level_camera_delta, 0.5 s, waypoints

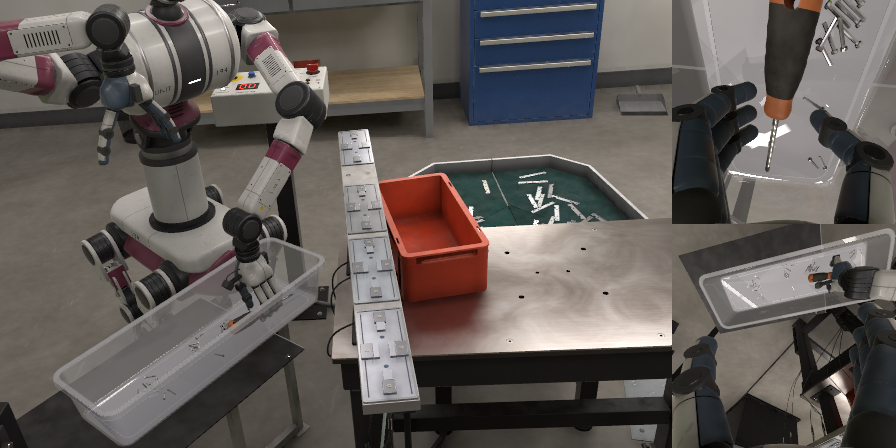R -440 512 1269, 0 100 0, 73 0 68, 126, tips 0 -75 145, 23 74 147, 0 74 147, -23 74 147. L -279 1016 1387, 3 100 -2, -78 4 63, 50, tips 0 34 145, 23 -33 147, 0 -34 147, -23 -33 146. Camera 1045, -4 50 87, 100 8 0

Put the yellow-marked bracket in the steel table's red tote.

Rt500500500i500500500m500500500r500500500 L512360513500500500499t500500500i500500500m500500500r500501500
